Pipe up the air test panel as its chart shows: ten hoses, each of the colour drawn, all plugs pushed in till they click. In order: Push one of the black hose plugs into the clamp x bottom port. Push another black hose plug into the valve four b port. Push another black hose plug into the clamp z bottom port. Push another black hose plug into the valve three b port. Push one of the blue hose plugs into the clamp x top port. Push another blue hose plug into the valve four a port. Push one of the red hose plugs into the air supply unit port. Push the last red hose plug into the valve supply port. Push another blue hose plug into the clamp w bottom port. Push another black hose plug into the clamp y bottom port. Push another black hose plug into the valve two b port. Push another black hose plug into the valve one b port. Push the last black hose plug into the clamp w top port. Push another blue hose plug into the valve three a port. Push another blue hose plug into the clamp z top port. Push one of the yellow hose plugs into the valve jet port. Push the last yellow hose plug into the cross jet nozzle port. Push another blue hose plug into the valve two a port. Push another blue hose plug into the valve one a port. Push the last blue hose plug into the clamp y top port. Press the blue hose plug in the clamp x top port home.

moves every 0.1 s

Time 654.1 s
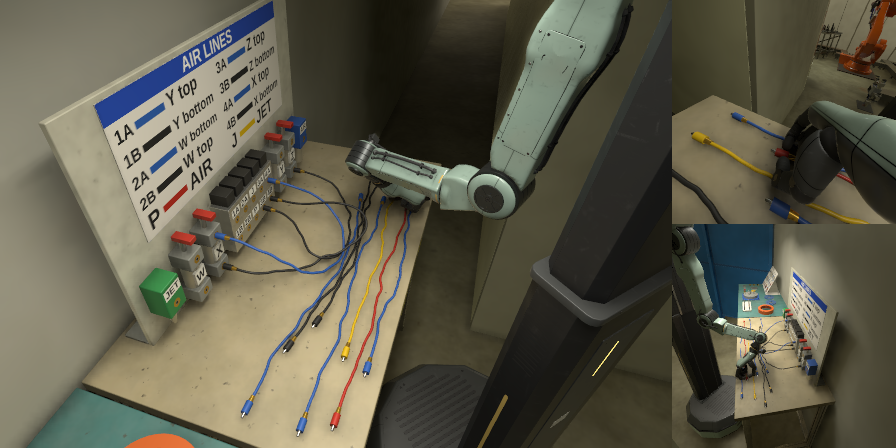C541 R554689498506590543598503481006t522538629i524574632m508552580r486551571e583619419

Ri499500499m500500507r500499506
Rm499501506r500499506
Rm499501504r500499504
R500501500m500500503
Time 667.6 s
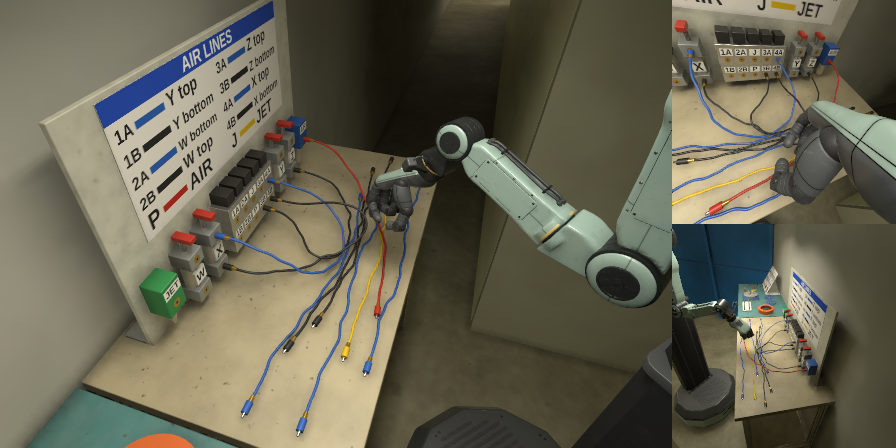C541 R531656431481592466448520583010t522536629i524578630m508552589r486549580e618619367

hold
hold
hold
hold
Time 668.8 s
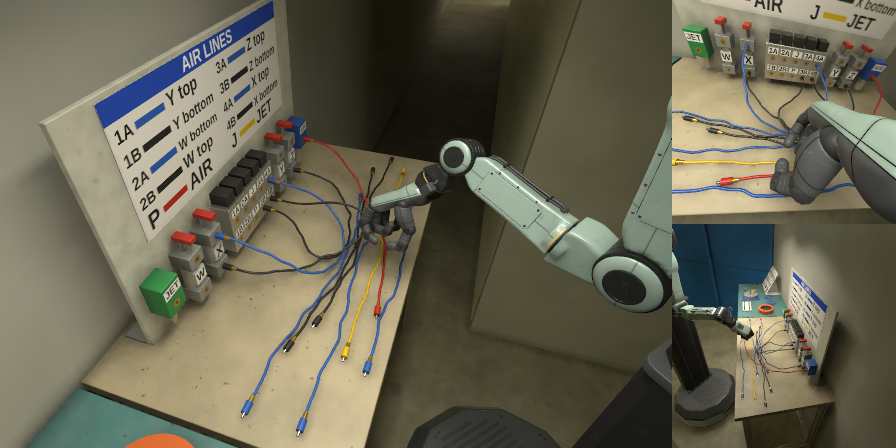C541 R530666423487592462420512559010t522536629i524578630m508552589r486549580e619619365

R499515489500484503500
R499514489500484504500
R500514488499485504500
R500514488499485504500
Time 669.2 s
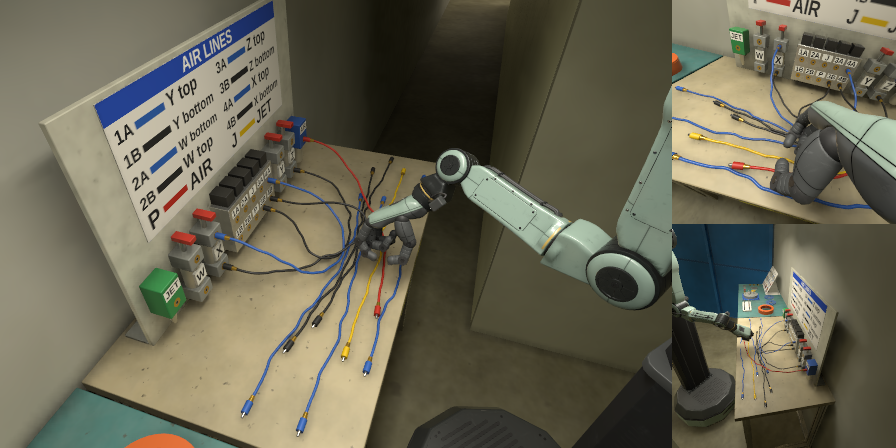C541 R530672418491591459408508537010t522536629i524578630m508552589r486549580e618619366

R500514488499485504500
R499513488499485503500
R498510490499487503500
R498508493499491502500
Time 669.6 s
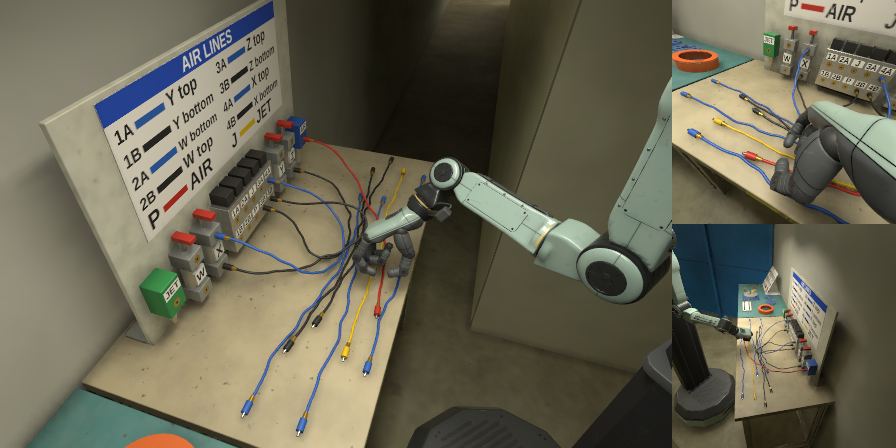C541 R530677413496590457402503517010t522536629i524578630m508552589r486549580e615620369

R500504496499495501500
hold
hold
hold
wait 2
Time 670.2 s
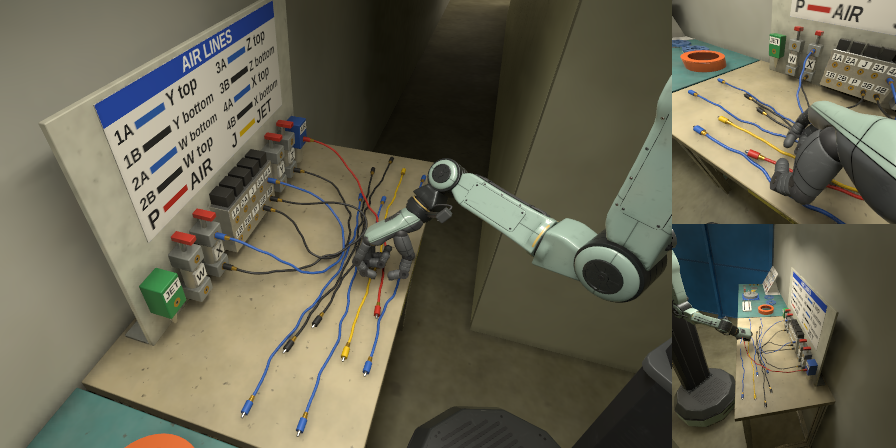C541 R530678412497590456401503514010t522536629i524578630m508552589r486549580e615620370

hold
R498502495t500503500i500497500
R496505489500501500500t500502499i500498499
R496505487t501509496i501492496m500500497r500500497
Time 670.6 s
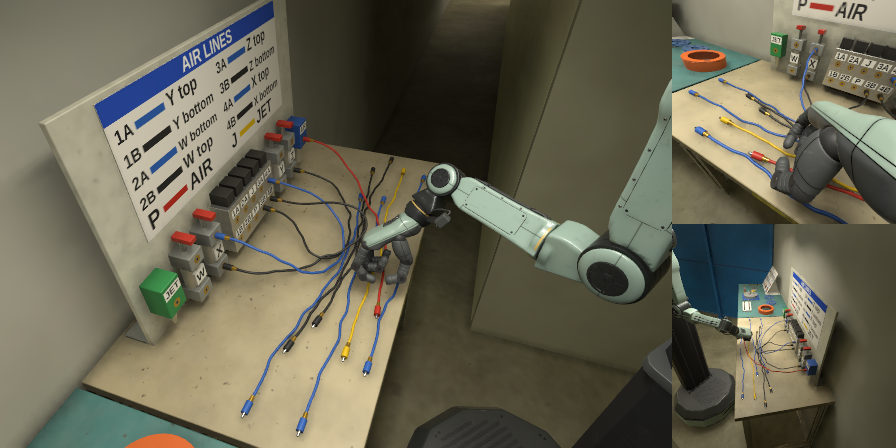C541 R529679409496590456401503515007t523538628i524575630m508552589r486549580e616620369

R496504487t500501500i500498500m500500501r500499500
R496505486500501500500t500501500i500498500m500500501r500499500
R496505487t500506498i501493498m500500498r500500498
R497505487t500499501i500501501m500501500r500501501
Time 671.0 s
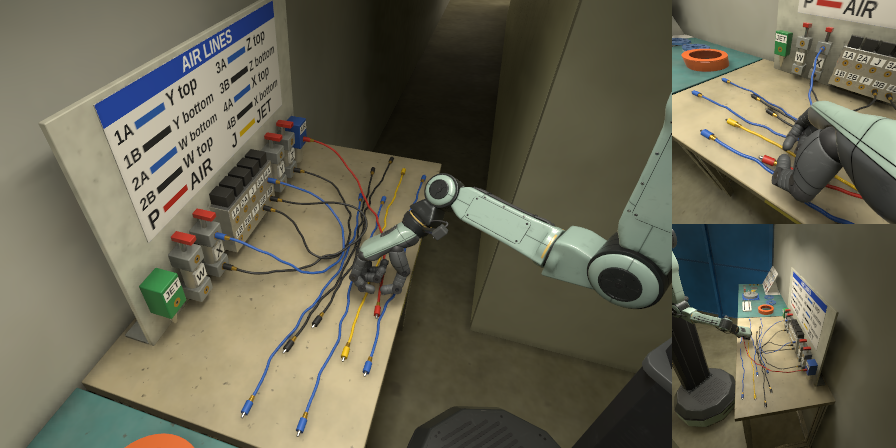C541 R527681403496590456401503516000t523544626i525569628m508552588r486548578e618619367

R498506487500501501500m500500501
R498508488t499495502r500500502
R498510491
R499511496
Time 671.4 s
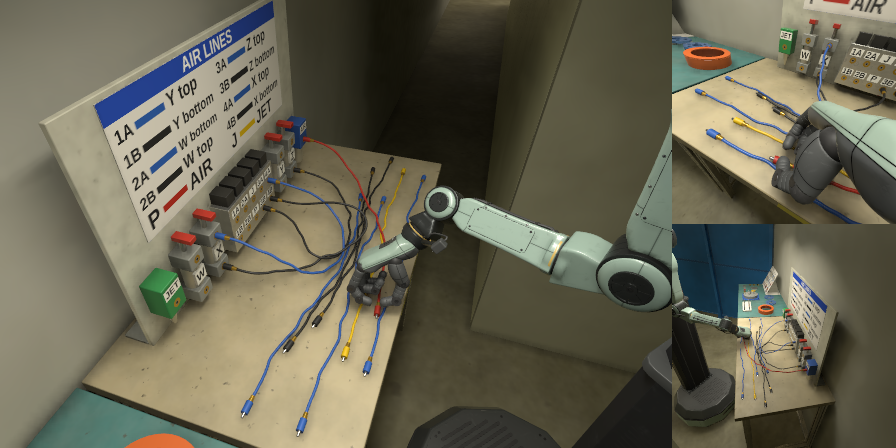C541 R527685399495590456401503516004t522539628i524573630m508552590r486549580e620619365

R499511499
R496508501
R494506501
R494505502
